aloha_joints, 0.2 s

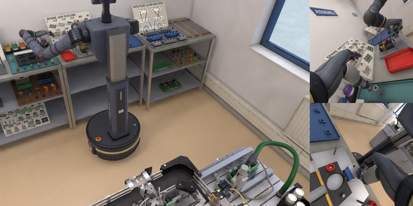R joints 79 -4 -98 69 -75 107 44, 418 34 69, 3 -1 -100, -85 -53 -2, 1, tips 15 35 124, 17 55 125, 6 45 63, -10 43 56, -22 41 51. L joints 38 39 -6 63 102 -92 -76, 580 328 143, 15 -48 -86, -25 83 -50, 96, tips 15 12 123, 21 -106 124, 4 -106 125, -13 -107 122, -28 -104 102. Torso joints 729. Base. Camera -1597 701 1247, 61 -45 -65, -53 -84 8
[0.672, 0.688, -0.099, 1.104, 1.777, -1.597, -1.323, 1.00, 0.015, 0.012, 0.123, 0.021, -0.106, 0.124, 0.004, -0.106, 0.125, -0.013, -0.107, 0.122, -0.028, -0.104, 0.102, 1.379, -0.067, -1.707, 1.202, -1.303, 1.870, 0.766, 0.01, 0.015, 0.035, 0.124, 0.017, 0.055, 0.125, 0.006, 0.045, 0.063, -0.010, 0.043, 0.056, -0.022, 0.041, 0.051, 0.729, 0.000, 0.000, 0.000]

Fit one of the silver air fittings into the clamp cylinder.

[0.672, 0.689, -0.099, 1.107, 1.777, -1.597, -1.320, 1.00, 0.015, 0.012, 0.123, 0.021, -0.106, 0.124, 0.004, -0.106, 0.125, -0.013, -0.107, 0.122, -0.028, -0.104, 0.102, 1.376, -0.064, -1.709, 1.203, -1.305, 1.868, 0.765, 0.00, 0.018, 0.057, 0.115, 0.020, 0.035, 0.116, 0.006, 0.045, 0.063, -0.010, 0.043, 0.056, -0.021, 0.041, 0.052, 0.729, 0.000, 0.000, 0.000]
